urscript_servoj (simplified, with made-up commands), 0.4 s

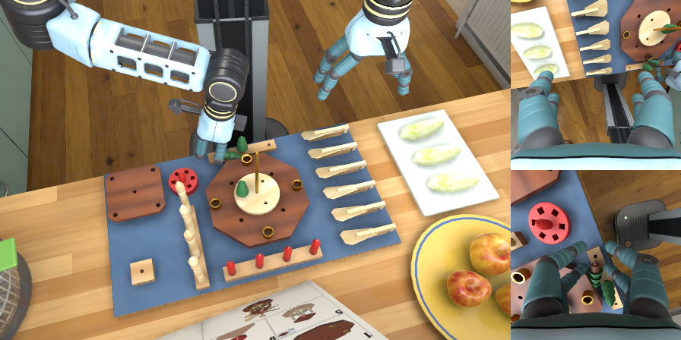R joints 86 19 -103 96 -95 89 90, 420 -63 51, -4 -21 -98, -98 20 0, 24, tips 19 -20 131, 19 20 131, -19 20 131, -19 -20 131. L joints 103 51 -85 105 -78 102 -34, 451 201 258, 0 0 -100, 0 -100 0, 112, tips 19 66 131, 19 -66 131, -19 -66 131, -19 66 131. Torso joints 787. Base. Camera 886 -4 738, -51 4 -86, 8 100 0
right: servoj([1.5080, 0.3352, -1.7957, 1.6779, -1.6630, 1.5454, 1.5633])
right: rq_move(200)
right: set_thumb([0.019, -0.020, 0.131])
right: set_index([0.019, 0.020, 0.131])
right: set_middle([-0.019, 0.020, 0.131])
right: set_ring([-0.019, -0.020, 0.131])
left: servoj([1.7941, 0.8865, -1.4823, 1.8375, -1.3625, 1.7825, -0.5899])
left: rq_move(0)
left: set_thumb([0.019, 0.066, 0.131])
left: set_index([0.019, -0.066, 0.131])
left: set_middle([-0.019, -0.066, 0.131])
left: set_ring([-0.019, 0.066, 0.131])
set_torso([0.787])
set_base([0.000, 0.000, 0.0000])

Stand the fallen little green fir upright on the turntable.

right: servoj([1.4950, 0.3279, -1.8047, 1.6658, -1.6746, 1.5331, 1.5625])
right: rq_move(204)
right: set_thumb([0.019, -0.019, 0.131])
right: set_index([0.019, 0.019, 0.131])
right: set_ring([-0.019, -0.020, 0.132])
